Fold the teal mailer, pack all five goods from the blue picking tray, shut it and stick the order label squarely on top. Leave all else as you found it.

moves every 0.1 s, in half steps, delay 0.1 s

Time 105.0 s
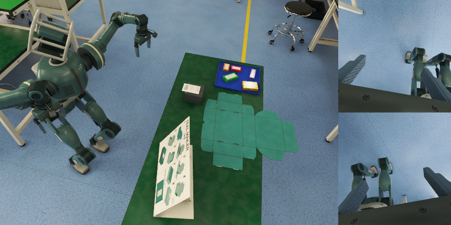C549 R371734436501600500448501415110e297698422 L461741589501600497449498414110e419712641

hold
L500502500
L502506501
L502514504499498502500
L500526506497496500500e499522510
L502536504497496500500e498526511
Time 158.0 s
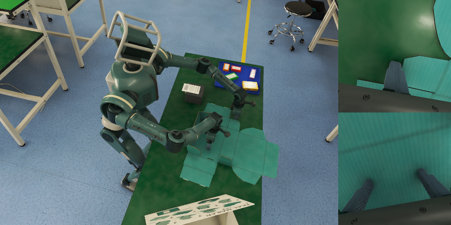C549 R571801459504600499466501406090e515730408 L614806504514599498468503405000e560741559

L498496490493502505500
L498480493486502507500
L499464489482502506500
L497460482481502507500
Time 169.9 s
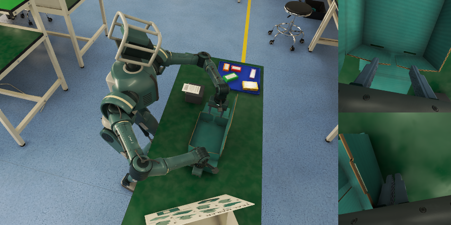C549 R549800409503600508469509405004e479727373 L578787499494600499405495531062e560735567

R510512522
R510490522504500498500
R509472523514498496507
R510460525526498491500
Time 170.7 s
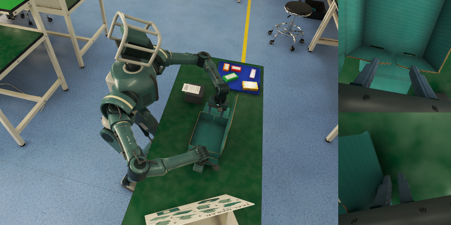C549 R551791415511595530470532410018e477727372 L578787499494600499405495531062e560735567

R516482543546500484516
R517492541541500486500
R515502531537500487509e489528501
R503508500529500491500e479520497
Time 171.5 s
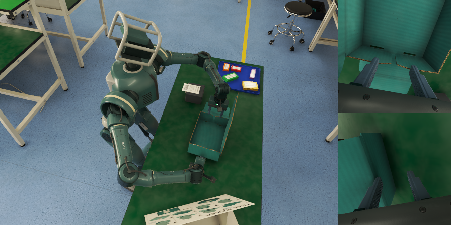C549 R550789415525567570480574436053e465737369 L578787499494600499405495531062e560735567

R490474460507502498500e474510496
R495480478e486506498
R501494493
hold
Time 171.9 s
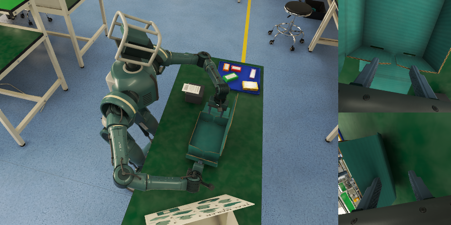C549 R548785408526564573480577440054e460739368 L578787499494600499405495531062e560735567

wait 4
R504502501
hold
hold
hold
R509508521500498500504
R517514541502498501505
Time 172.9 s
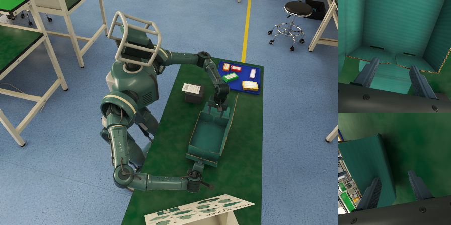C549 R548785408526564573480577439054e461740369 L578787499494600499405495531062e560735567

R519512551
R519504548499500502496
R518494547
R519484545
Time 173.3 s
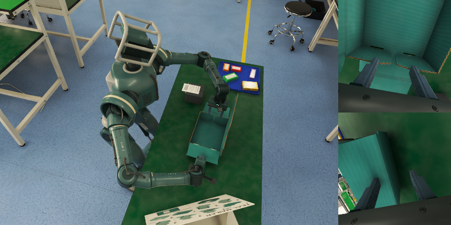C549 R552786418526563573481578440057e465741370 L578787499494600499405495531062e560735567

R519482548
R519482548496500502500
R519486548493500502500
R521488547489500504505
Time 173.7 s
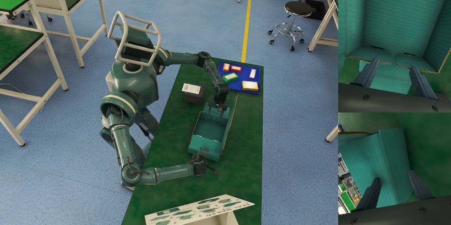C549 R555781428526564572481577439055e469741371 L578787499494600499405495531062e560735567

R521496540478504505500e536472507
R519504530466508503500
R520510520456510502500
R519512511450512500500
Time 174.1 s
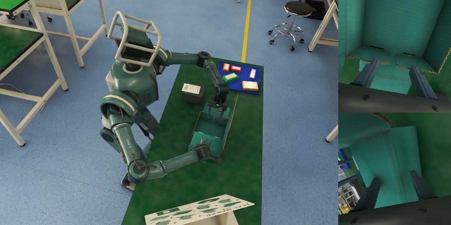C549 R559780437526576560477565428060e477736373 L578787499494600499405495531062e560735567

R520514504447512494500
R521514500447512491500
R524514497448510490500
R522516495448508487503
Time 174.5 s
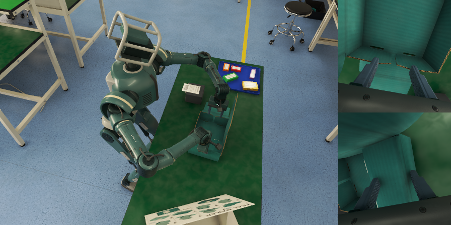C549 R563782439533591524472534410060e487727377 L578787499494600499405495531062e560735567

R521520494452506488500
R518526494458504490486
R512536492475502495500
R503542490491502498475
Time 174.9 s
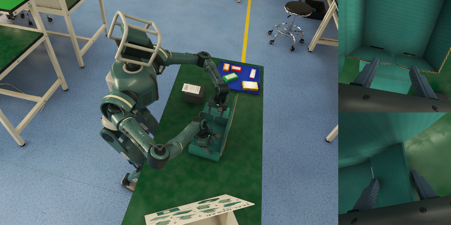C549 R567787439542590490469504405061e498724385 L578787499494600499405495531062e560735567

R499546492
R497544495503498503490
R495538496503498503486
R498532490502500501475
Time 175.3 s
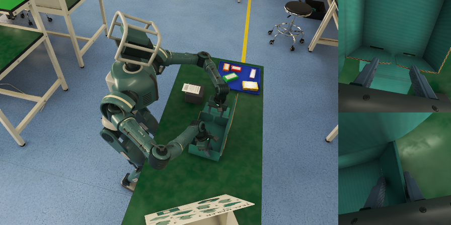C549 R566793436543589486469500405036e498727385 L578787499494600499405495531062e560735567

R498522490
R497518492502500501490
R498514496502500501492
R497514495500500503492
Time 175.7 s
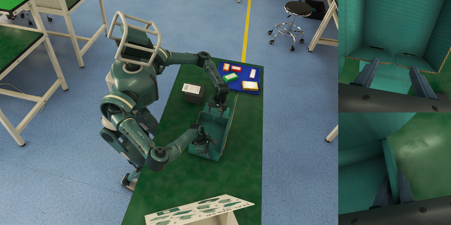C549 R566796434543589487469500405015e496728384 L578787499494600499405495531062e560735567

R498516496500500503493
R499516502500500503494
R499520502500502503495
R499522502500502503495
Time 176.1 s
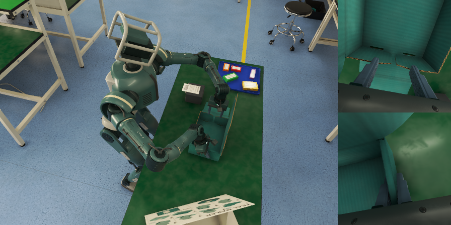C549 R565796433543589486469500405009e495728383 L578787499494600499405495531062e560735567

hold
hold
hold
hold
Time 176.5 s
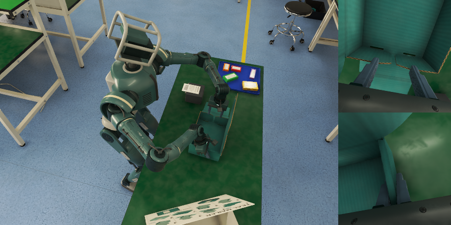C549 R565796433543589486469500405008e495728383 L578787499494600499405495531062e560735567

hold
hold
hold
L502498513502498501503
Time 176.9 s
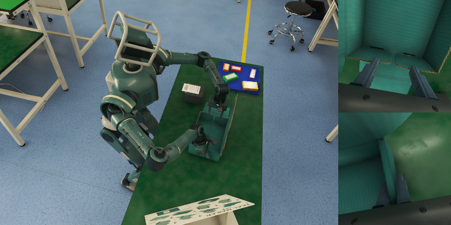C549 R565796433543589486469500405008e495728383 L578787499494600499405495531062e560735567

L509468523500494497492
L519454540498476493500e493470542
L523460559500458494480
L519482569500450500500
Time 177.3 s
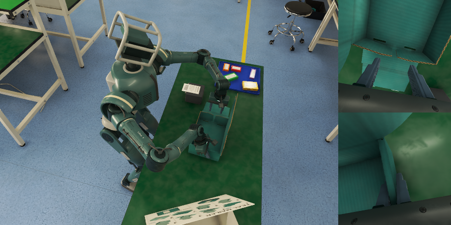C549 R565796433543589486469500405008e495728383 L579781504497600498403498523054e559732572

L517498570500448500482
L518510568500442500500
L519516567500438500485
L522524564502432501500
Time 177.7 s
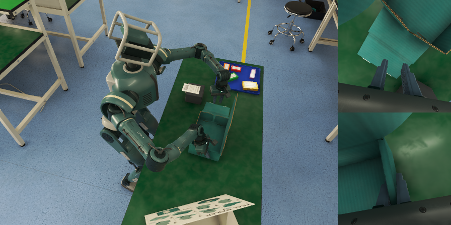C549 R565796433543589486469500405008e495728383 L581779519499600497402499482027e554731585

L524528561502428501493
L525532553499426502500
L526538549500426500497
L526544543500426500500e485504521
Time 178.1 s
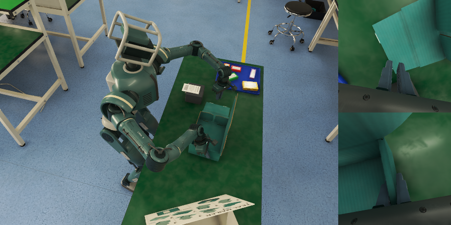C549 R565796433543589486469500405008e495728383 L585785531500600497425498434011e549732593

L524550539500430500500
L518560526500450500500
L510564513500472500500
L506542505500488500500
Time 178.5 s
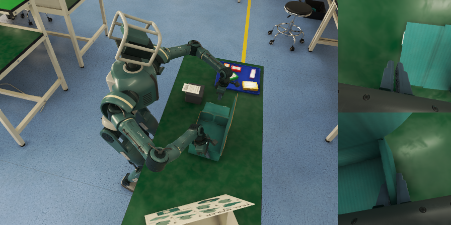C549 R565796433543589486469500405008e495728383 L589795537502600497465498406006e546735596

L503516500500498500504
L501504498500500500504
hold
L500502500500500500497
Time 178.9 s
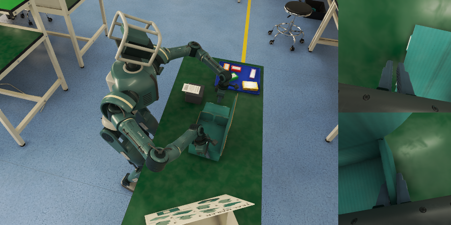C549 R565796433543589486469500405008e495728383 L589801538502600497470498405010e546736596

hold
hold
hold
L502524501506500500500
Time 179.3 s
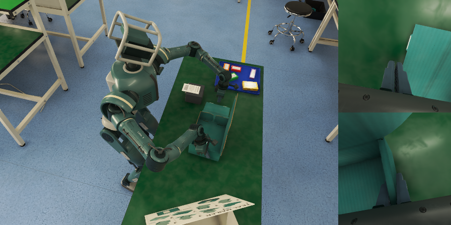C549 R565796433543589486469500405008e495728383 L589801538502600497470498404004e546736596

L500542500511500499500
L496534489
L495512478501500498500
L494498476494502500500
